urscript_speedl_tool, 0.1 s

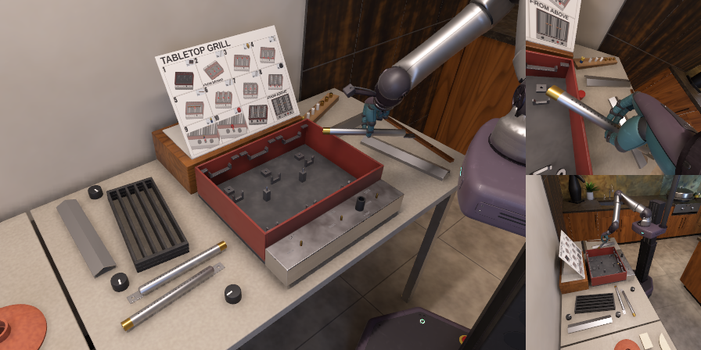R 315 657 1010, 0 100 0, 8 0 100, 16, tips 14 31 124, 23 62 125, 6 62 125, -10 43 56, -22 42 51. Base. Camera 833, 0 64 77, 100 -1 0

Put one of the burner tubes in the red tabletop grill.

speedl(in_tool([0.036, -0.007, -0.004, 0.01, 0.01, -0.63]), a=5)
rq_move(252)
set_thumb([0.000, 0.000, 0.000])
set_index([0.000, 0.000, 0.000])
set_middle([0.000, 0.000, 0.000])
set_ring([0.000, 0.000, 0.000])
set_little([0.000, 0.000, 0.000])
set_base([0.000, 0.000, 0.00])
